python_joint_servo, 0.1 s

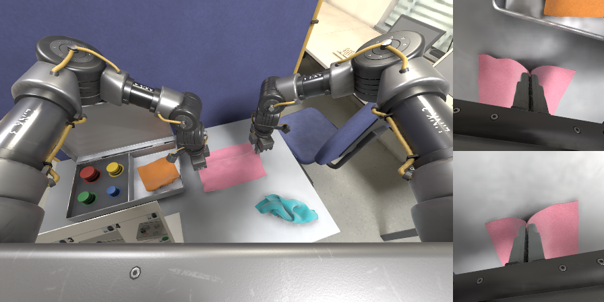R joints 93 12 -124 90 -57 3 61, 529 -133 66, 1 0 -100, -96 -29 -1, 3. L joints 92 11 -121 105 -60 -6 109, 454 106 65, 1 0 -100, 95 30 1, 3. Torso joints 786. Base. Head 0 56. Camera 121 0 670, 56 0 -83, 0 -100 0
right.servo_j([1.632, 0.213, -2.162, 1.578, -0.991, 0.050, 1.068])
right.gripper.move(0.003)
left.servo_j([1.608, 0.190, -2.111, 1.833, -1.049, -0.106, 1.909])
left.gripper.move(0.003)
torso.move(0.786)
base.move(0.000, 0.000, 0.000)
head.move(-0.002, 0.980)

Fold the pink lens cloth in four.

right.servo_j([1.673, 0.222, -2.144, 1.612, -1.014, 0.065, 1.072])
right.gripper.move(0.000)
left.servo_j([1.652, 0.196, -2.091, 1.880, -1.078, -0.088, 1.960])
left.gripper.move(0.000)
torso.move(0.789)
